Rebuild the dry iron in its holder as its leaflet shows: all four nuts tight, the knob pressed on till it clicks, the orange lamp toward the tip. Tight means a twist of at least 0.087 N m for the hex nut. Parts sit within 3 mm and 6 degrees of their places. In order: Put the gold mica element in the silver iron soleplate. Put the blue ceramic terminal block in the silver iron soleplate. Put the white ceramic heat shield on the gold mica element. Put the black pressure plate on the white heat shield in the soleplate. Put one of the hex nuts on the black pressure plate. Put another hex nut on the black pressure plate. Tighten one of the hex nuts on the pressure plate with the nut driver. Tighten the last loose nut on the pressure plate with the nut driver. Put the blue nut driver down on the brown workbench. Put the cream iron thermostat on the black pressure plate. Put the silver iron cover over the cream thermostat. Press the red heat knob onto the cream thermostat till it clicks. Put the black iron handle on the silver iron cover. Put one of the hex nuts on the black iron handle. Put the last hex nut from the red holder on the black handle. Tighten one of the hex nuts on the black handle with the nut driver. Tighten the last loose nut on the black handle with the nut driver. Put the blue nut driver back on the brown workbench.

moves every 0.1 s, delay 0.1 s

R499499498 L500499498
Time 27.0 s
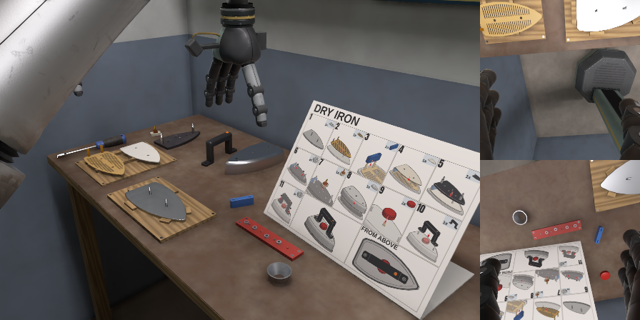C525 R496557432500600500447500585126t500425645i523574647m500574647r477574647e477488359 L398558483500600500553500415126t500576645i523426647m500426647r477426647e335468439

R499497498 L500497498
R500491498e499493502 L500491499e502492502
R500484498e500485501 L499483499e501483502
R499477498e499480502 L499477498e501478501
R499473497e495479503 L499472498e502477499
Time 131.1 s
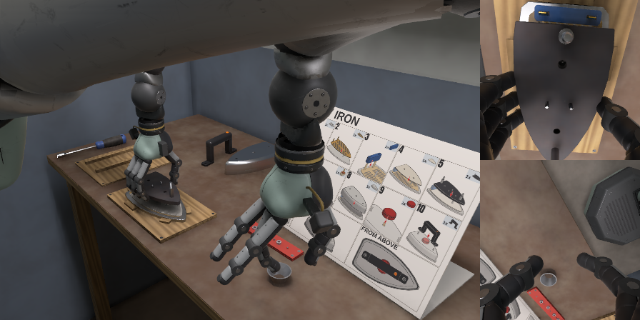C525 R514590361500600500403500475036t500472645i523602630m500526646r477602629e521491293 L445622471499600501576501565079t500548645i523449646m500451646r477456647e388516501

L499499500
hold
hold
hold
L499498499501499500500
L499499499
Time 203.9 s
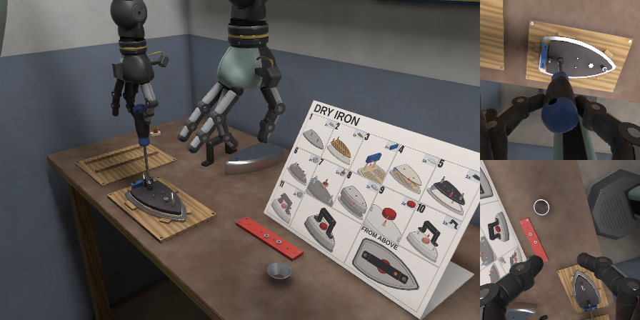C525 R500561403500600500410500457036t500472645i523602630m500526646r477602629e519462338 L438578480500600500565500424027t500523644i523411640m500479646r477422645e385458503

L499499500500555500500
L499499500500555500500
L499499500500555500500
L498498500500552500500
L498499500500532500500
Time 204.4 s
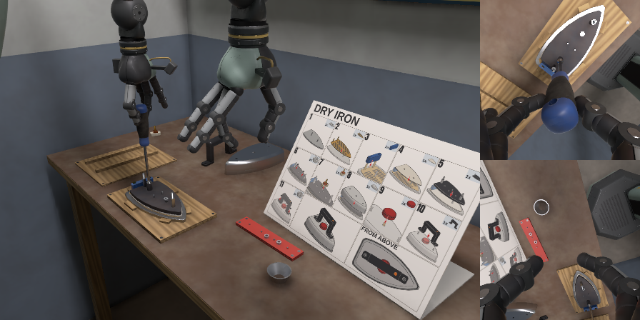C525 R500561403500600500410500457036t500472645i523602630m500526646r477602629e519462337 L438578480499600500467500406027t500523644i523411640m500479646r477422645e386455501

hold
hold
L498499500500500499500
hold
L499499499500500500500
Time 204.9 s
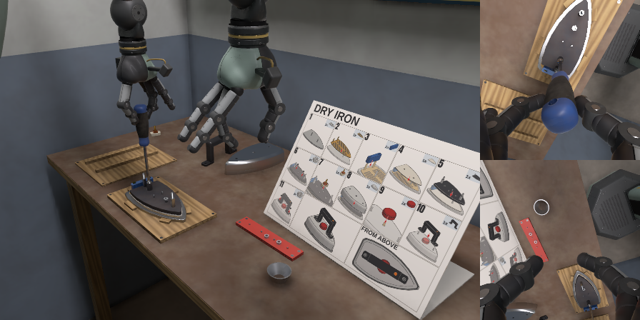C525 R500561403500600500410500457036t500472645i523602630m500526646r477602629e519462337 L438578480500600500450500413027t500523644i523411640m500479646r477422645e387453500

hold
Lt500479492m500533485
L498499500t500493498m500512497
Lt500501500m500500501
Lm500499500
hold
Lt500501500m500500499
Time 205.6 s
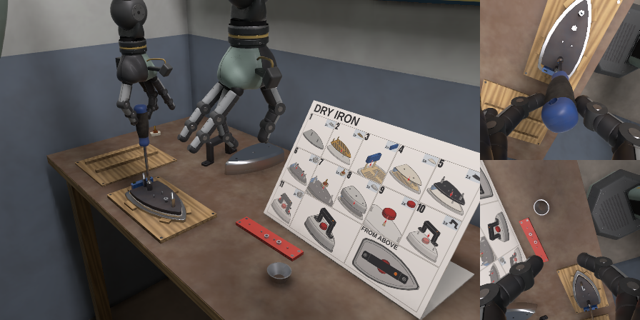C525 R500561403500600500410500457036t500472645i523602630m500526646r477602629e519462337 L438578480500600500450500413031t500525644i523411640m500476647r477422645e387453500

Lt500503500m500498499
Lt500507500i500496497m500493499r500492496
Lt500508500i500493495m500492500r500485491
Lt500505500i500493495m500495500r500481488
Li500493494r500484490
Li500495495r500489492
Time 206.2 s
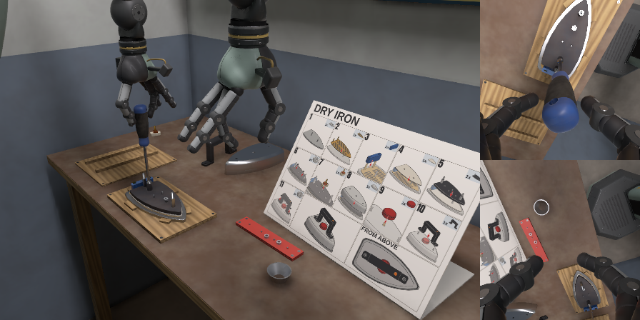C525 R500561403500600500410500457036t500472645i523602630m500526646r477602629e519462337 L438578480500600500450500413045t500532644i523404635m500469646r477407636e387453500

L499499500500496500500r500494495
L499499500500477500500
L498499500500456500500i500495496r500498498
L498499500500447500500
L498499500500446500500e495512507
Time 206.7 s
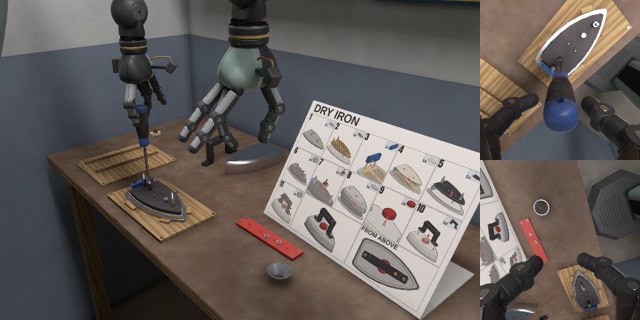C525 R500561403500600500410500457036t500472645i523602630m500526646r477602629e519462337 L438577480499600500493500400046t500532644i523403634m500469646r477398629e386456502

L498499500500445500500i500496496
L499499499500444500500i500497497
L499500499501444500500i500497497
L499500500501445500500e498512504
L498500500500445500500
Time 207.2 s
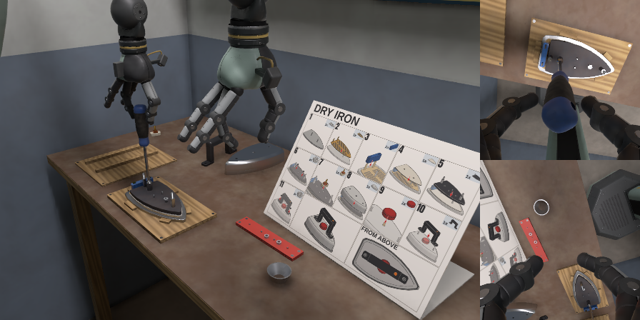C525 R500561403500600500410500457036t500472645i523602630m500526646r477602629e519462337 L438578480500600500583500444046t500532644i523401632m500469646r477398629e382463506

L499499500500445499500
L499499500500445500500i500496496
L498499500500445500500e497511503
L498500499500445500500
L498500499500445500500
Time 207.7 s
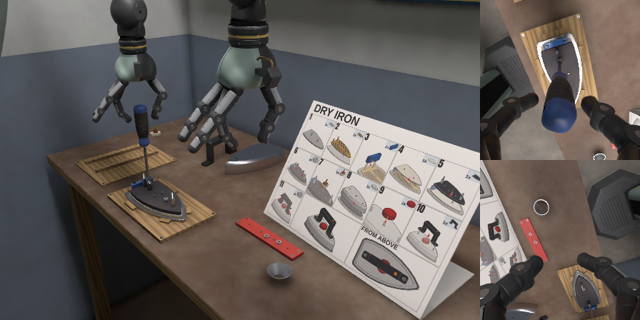C525 R500561403500600500410500457036t500472645i523602630m500526646r477602629e519462337 L438577480500600500590500543046t500532644i523400632m500469646r477398629e380470508

L498500500500445500500
L498500500500444500500e498510502
L499500500500444500500
L499499499500445500500e502499499
L499499499500445500500
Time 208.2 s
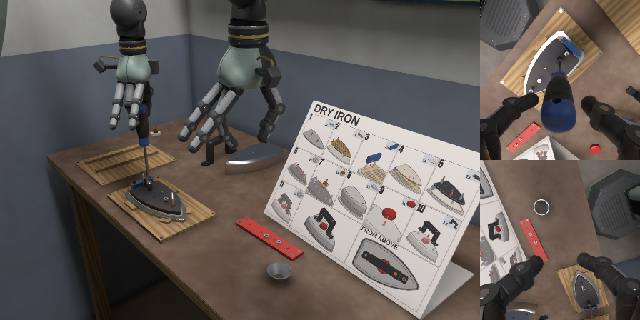C525 R500561403500600500410500457036t500472645i523602630m500526646r477602629e519462337 L438578480500600500507500600046t500532644i523400632m500469646r477398629e378476510

L499499500500446500500e502502499
L498500500500445500500e502497499
L499499500500445500500
L498499500500445500500e502500499
L498500500500445500500e502497499
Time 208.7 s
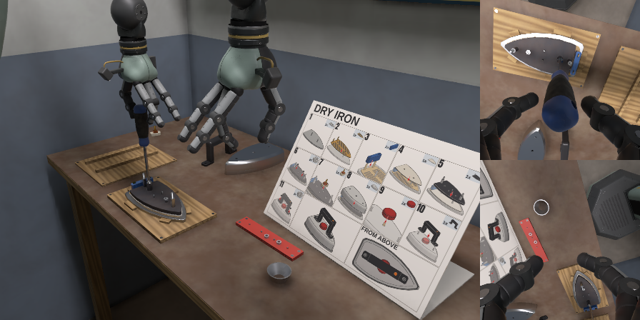C525 R500561403500600500410500457036t500472645i523602630m500526646r477602629e519462337 L438578479500600500418500557046t500532644i523400632m500469646r477398629e378476510

L499499500500445500500
L498500499500445500500e499503501
L498499500500444500500e500498500
L499499500500449500500
L499499500500468500500
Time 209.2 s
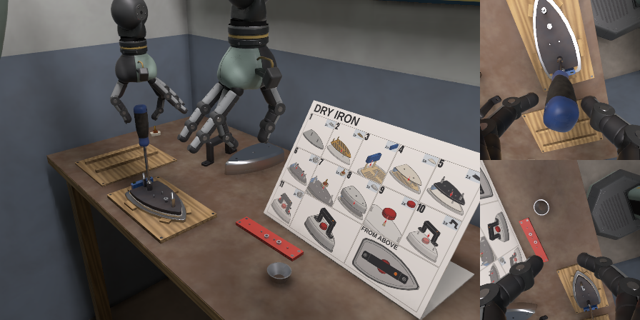C525 R500561403500600500410500457036t500472645i523602630m500526646r477602629e519462337 L438578480499600500409499458046t500532644i523400632m500469646r477398629e379475510

hold
hold
L498500500500500499500t500499500i500497497m500501500
Lt500496500m500504500
L498499499500500500500t500492500m500508500
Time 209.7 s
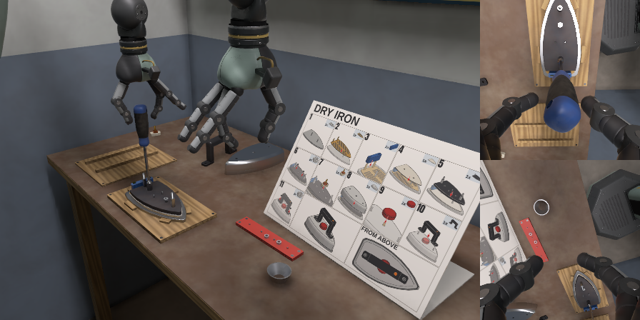C525 R500561403500600500410500457036t500472645i523602630m500526646r477602629e519462337 L438578480500600500419500441045t500532644i523400632m500469646r477398629e378477510

Lt500489500i500497497m500510500
Lt500489500m500511500
Lt500498499i500497497m500504499r500500501
Lt500489496i500499499m500520493r500503503
Lt500479491i500502501m500535483r500506505
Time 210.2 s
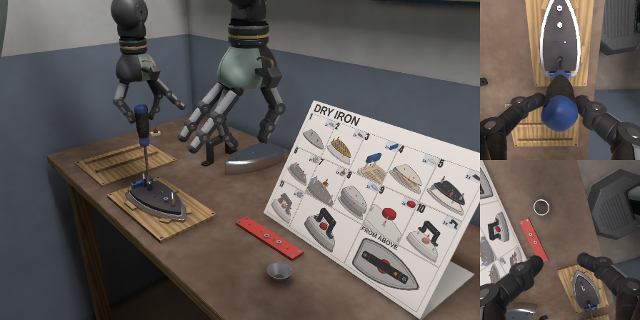C525 R500561403500600500410500457036t500472645i523602630m500526646r477602629e519462337 L438577480500600500419500441030t500525645i523401633m500477647r477397629e378477510

L499500500500504500500t500473488i500504504m500539478r500506505
L499499500500523500500i500505504m500537479r500506505e504492498
L498499500500544500500t500471487i500504503m500539478r500506505
L498499500500553499500t500474489i500504503m500535482r500507505
L498499499500555499500t500472488m500539479r500507505e503487497
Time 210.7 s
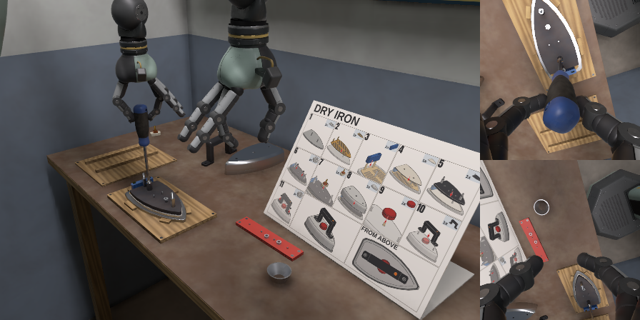C525 R500561403500600500410500457036t500472645i523602630m500526646r477602629e519462337 L438578480499600500402500482025t500523644i523408638m500480645r477406636e379474509

L498499500500556500500i500503502r500506504
L498499500500556500500r500506504
L499499500500555500500m500539478r500504502
L499499500500555500500e506487495
L499499500500556500500
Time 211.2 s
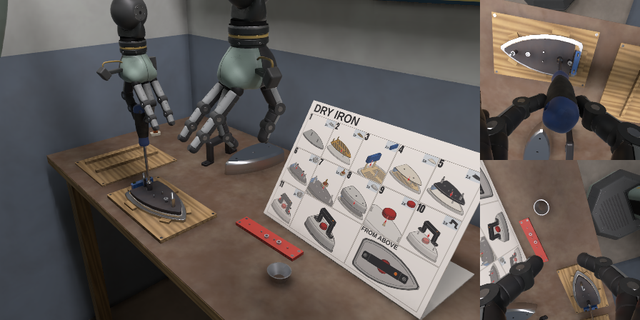C525 R500561403500600500410500457036t500472645i523602630m500526646r477602629e519462337 L438578480500600500435500576025t500522644i523412640m500480646r477415642e380468508

L498499500500556500500r500503501
L499499500500555500500r500504502e506486494
L499499500500555500500
L498499500501555499500r500504502
L498498499500554499500
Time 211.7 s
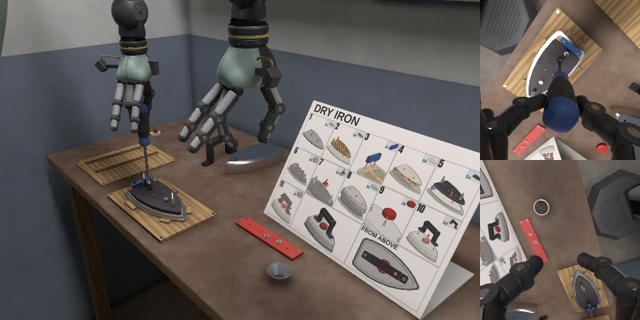C525 R500561403500600500410500457036t500472645i523602630m500526646r477602629e519462337 L438578480500600500534500594025t500522644i523412640m500480645r477419644e384461505

L498498500500555500500e503496497
L499499500500556500500
L499499499500555500500e501501500
L498499499500555499500
L498499500500555499500e499502501
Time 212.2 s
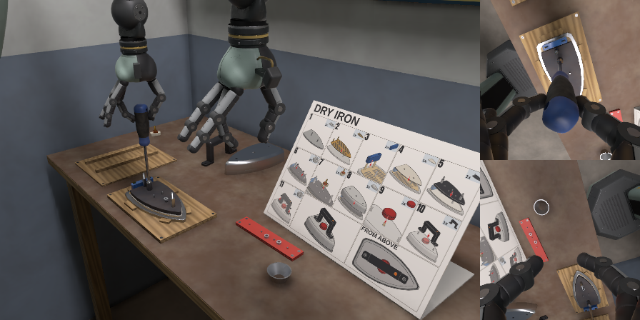C525 R500561403500600500410500457036t500472645i523602630m500526646r477602629e519462337 L438578480500600499598500518025t500522644i523412640m500480645r477421645e385458503

L499499500500555500500
L499499499500556500500e501501500
L498499499500556499500e500502501
L498499500500555499500e498502502
L498499500500555500500e501502500
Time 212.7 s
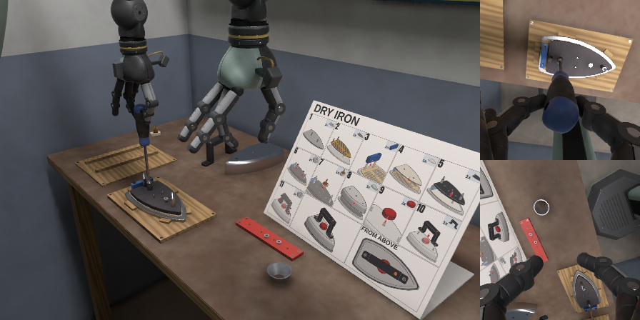C525 R500561403500600500410500457036t500472645i523602630m500526646r477602629e519462337 L438578480500600500565500424025t500522644i523412640m500480646r477421645e385458503

L498499500500555500500
L499499500500555500500
L499499499500555500500
L498499500500551499500
L498499500500532500500
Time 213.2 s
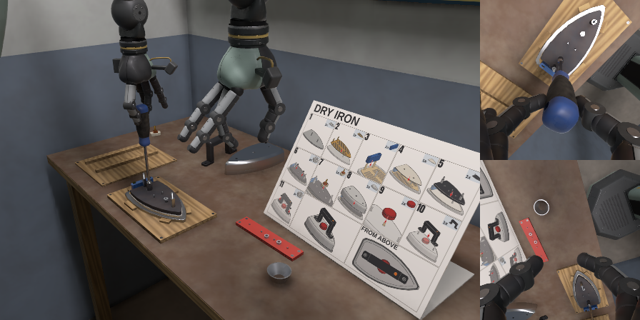C525 R500561403500600500410500457036t500472645i523602630m500526646r477602629e519462337 L438578480499600500467500406025t500522644i523412640m500480646r477421645e387455501

L498499500500511500500
Lt500475489i500501500m500536481r500502500
Lt500481493i500502501m500529488r500503501
Lt500488496m500519493
Lt500496499i500499500m500507498r500499500
Lt500500499m500501500r500498499
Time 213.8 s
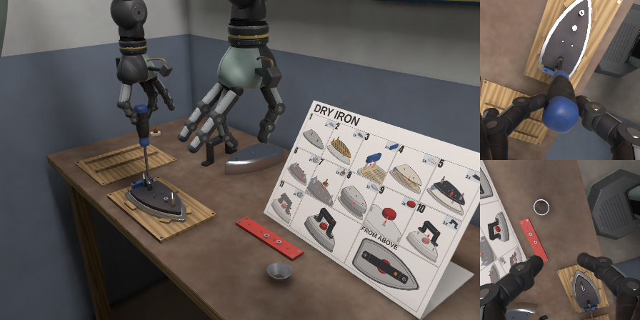C525 R500561403500600500410500457036t500472645i523602630m500526646r477602629e519462338 L438578480500600500450500413026t500523644i523413641m500479646r477424646e387453500

Lt500500499m500500499
Lt500500499
Lt500501500m500500499r500499500
Lt500502500m500498500
Lt500507501i500495496m500493501r500492496
Lt500508501i500494495m500491501r500486492
Lt500506501i500493495m500494501r500486492
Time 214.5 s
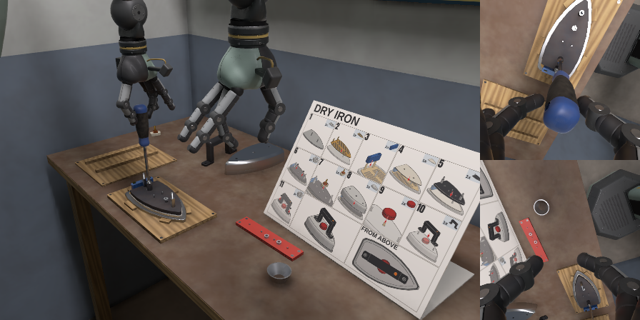C525 R500561403500600500410500457036t500472645i523602630m500526646r477602629e519462337 L438578480500600500450500413037t500528644i523410640m500474646r477418643e387453500

Li500489492r500487491
Li500491493r500489492
L498499500500496500500r500492493
L498499500500477500500i500497497e499504502
L499499500500456500500r500498498
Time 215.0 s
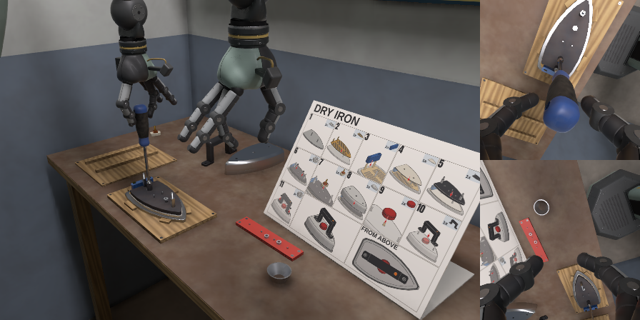C525 R500561403500600500410500457036t500472645i523602630m500526646r477602629e519462337 L438578480499600500456500410045t500532645i523399631m500469647r477399631e387453500

L499500500500447500500r500496496
L498500499500446500500i500497497r500496496
L498500499500444500500r500496496
L498499500500444500500e494512507
L498499500500445500500r500496496
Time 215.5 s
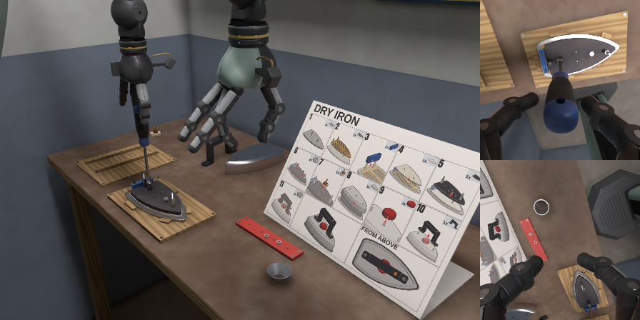C525 R500561403500600500410500457036t500472645i523602630m500526646r477602629e519462337 L438578480500600499553500415045t500532645i523400632m500469647r477401632e384460504

L499499499501446500500
L499499500501445500500
L499500500500445500500e497512504
L499500500500445500500r500496496
L498499500500446500500
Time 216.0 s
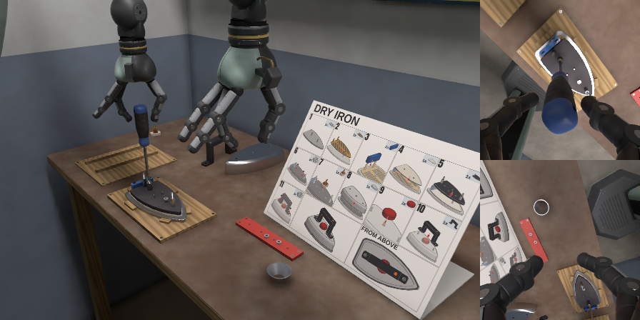C525 R500561403500600500410500457036t500472645i523602630m500526646r477602629e519462337 L438578480500600499600500503045t500532645i523400632m500469647r477401633e381467507

L498499499500445500500
L499500500501445500500r500496496e498511503
L499500500501445500500
L499499499500446500500
L498499499500445500500r500496496
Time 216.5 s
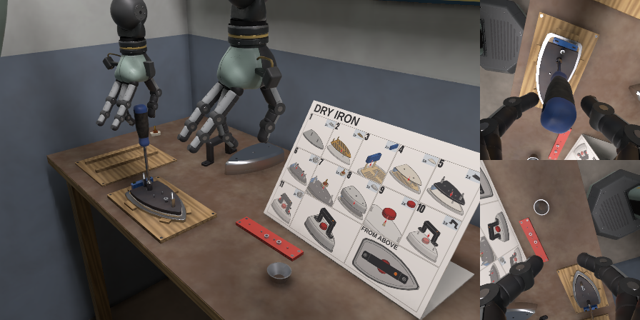C525 R500561403500600500410500457036t500472645i523602630m500526646r477602629e519462337 L438578480500600500548500588045t500532645i523400632m500469647r477402633e379473509

L498499500500444500500e499502501
L498499500500444500500e503496498
L499499500500445500500
L498499499500445500500r500496496e502499499
L498499499500445500500e502497499
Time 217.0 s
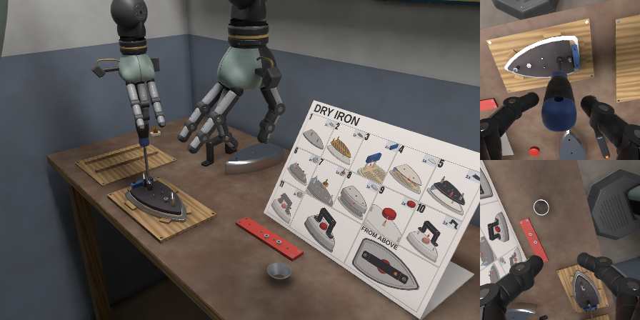C525 R500561403500600500410500457036t500472645i523602630m500526646r477602629e519462337 L438578480500600500447500585045t500532645i523400632m500469647r477402633e378476510

L499499500500445499500e501500499
L498501500500445500500e500498500
L498499500500445500500r500496496
L499499499500445500500
L499500500500444500500e498510502
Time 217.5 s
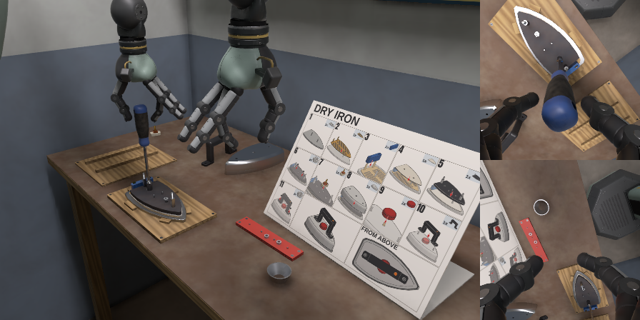C525 R500561403500600500410500457036t500472645i523602630m500526646r477602629e519462337 L438577480500600500400500497045t500532645i523400632m500469647r477402633e378475510

L498500500500449500500
L498499500500468500500r500496496
hold
hold
Lt500498500i500497497m500502500r500495495
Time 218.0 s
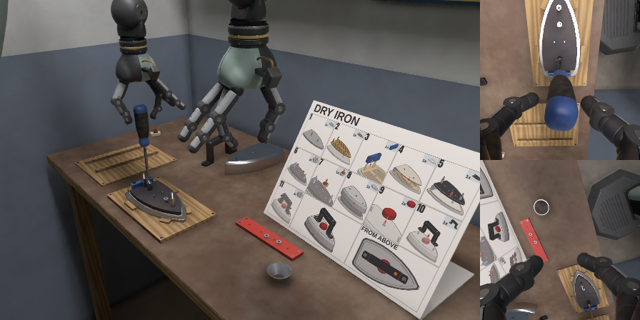C525 R500561403500600500410500457036t500472645i523602630m500526646r477602629e519462337 L438578480499600500419499441045t500532645i523400632m500469647r477403634e377479510

Lt500495500m500506500
Lt500491500m500509500
Lt500489500i500497497m500511500
Lt500497500m500502500
Lt500491498i500498498m500513496r500497497
Lt500482493i500501500m500528488r500499499
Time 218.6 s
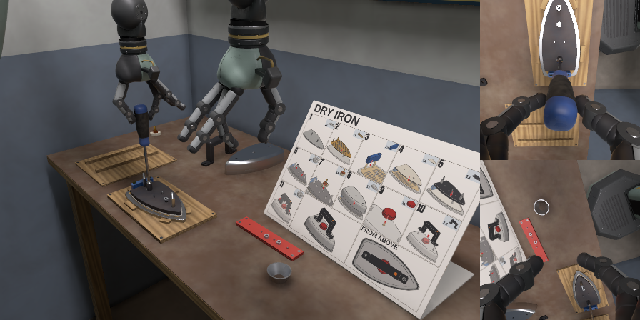C525 R500561403500600500410500457036t500472645i523602630m500526646r477602629e519462337 L438578480499600500419499442028t500524645i523401632m500478647r477402633e377479510

Lt500472487i500503503m500540477r500502502
L499499499500503499500t500472486i500505504m500539477r500504503
L499499499500523499500t500471486i500505503m500540477r500504503
L498499500500544500500t500472487i500505503r500504503e505490497
L498499500500553500500i500505503r500505503
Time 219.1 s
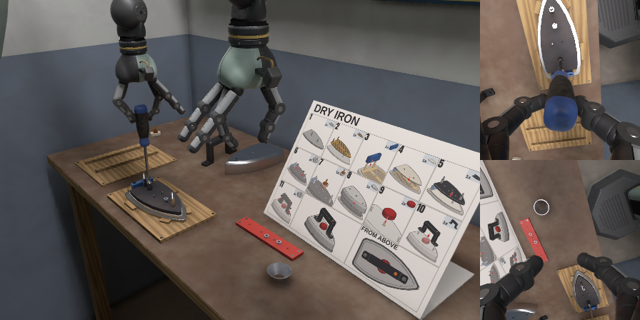C525 R500561403500600500410500457036t500472645i523602630m500526646r477602629e519462337 L438578480500600500407500463023t500521644i523408638m500481646r477407637e377479510

L499499499500555500500i500507504r500503502
L498499499500556500500e506489496
L498499500500556500500i500507504r500504502
L498499500500556500500i500506503r500504502
L498499500500555500500e505488496
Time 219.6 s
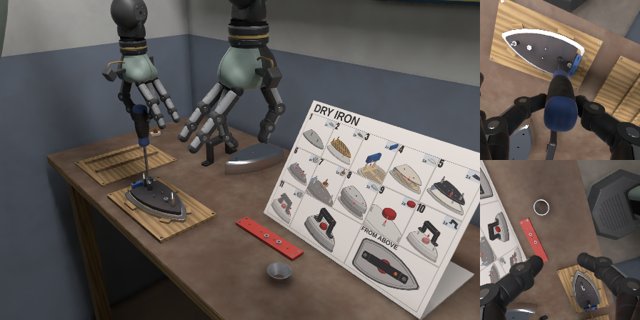C525 R500561403500600500410500457036t500472645i523602630m500526646r477602629e519462337 L438578480500600500421500561023t500521644i523417643m500481646r477413641e379472509

L498499500500555500500i500504502r500504502
L498499500500555500500i500503501r500505502
L498499500500555500500e506487495
L499499500500555500500r500504502
L499499500501554499500
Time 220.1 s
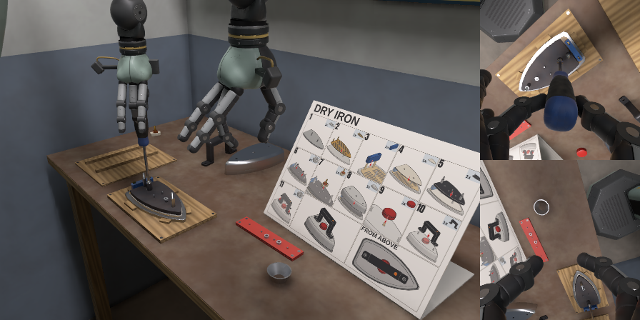C525 R500561403500600500410500457036t500472645i523602630m500526646r477602629e519462337 L438578480500600500514500599023t500521644i523422645m500481646r477419644e381466507

L499499500500555499500r500503501e505487494
L499498500500555500500
L499498500501555500500
L499499500500555500500e504494496
L498499500500555500500e501498499
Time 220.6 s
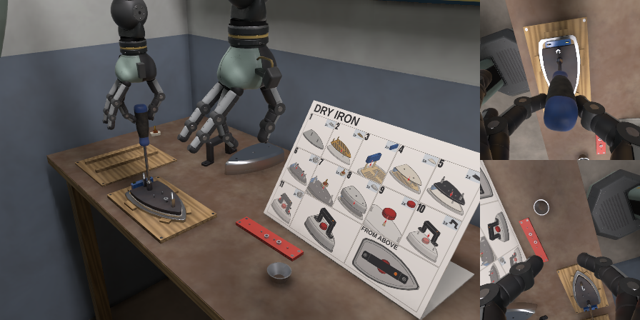C525 R500561403500600500410500457036t500472645i523602630m500526646r477602629e519462337 L438578480500600500593500538023t500521644i523422645m500481646r477423645e384459504

L498499500500555499500e499501501
L498499500500555499500e500500500
L498499499500556500500e500502501
L499499499500555500500e501502500
L499499499500556500500
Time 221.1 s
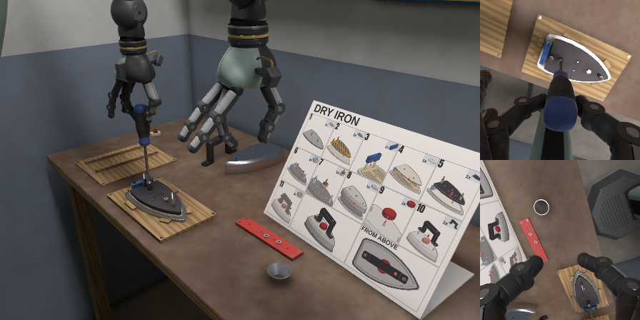C525 R500561403500600500410500457036t500472645i523602630m500526646r477602629e519462337 L438578480500600500579500439023t500521644i523422645m500481646r477423645e385458503

L499498500500556499500e500500500
L499498499500555499500
L498499500500554500500
L498499499500555500500
L499499499500551500500
